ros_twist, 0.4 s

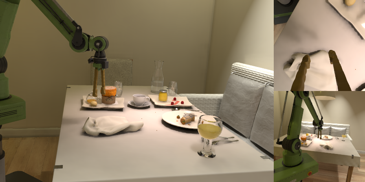R 323 -525 149, 0 0 -100, 100 4 0, 53. Camera -790 -1472 499, 82 53 -22, 55 -83 6

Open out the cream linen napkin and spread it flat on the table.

twist: {linear: {x: -0.001, y: -0.042, z: -0.016}, angular: {x: 0.01, y: 0.00, z: 0.24}}
gripper: {position: 0.056}
